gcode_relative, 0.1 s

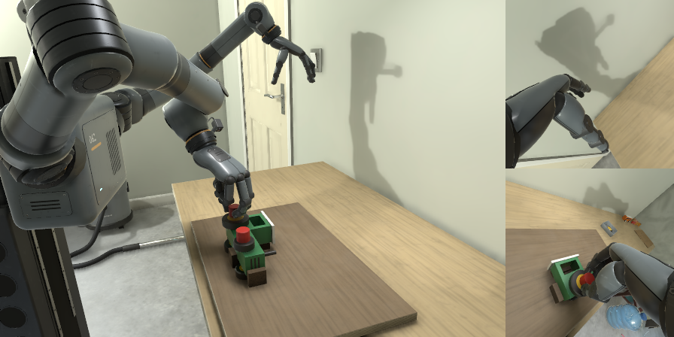R 416 -136 116, 0 1 -100, 73 -69 0, 17, tips 17 30 123, 25 64 124, 6 62 123, -13 41 59. L 626 325 329, 0 0 -100, -100 0 0, 96, tips 17 13 122, 29 -106 123, 6 -107 125, -18 -107 121. Camera 426 -826 428, 5 95 -32, 100 -7 -5

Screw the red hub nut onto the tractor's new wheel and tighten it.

T1 G91 G1 X0.0 Y0.0 Z0.0 A-0.3 B-0.1 C-11.9 S1.9
T2 G91 G1 X0.0 Y-0.1 Z0.0
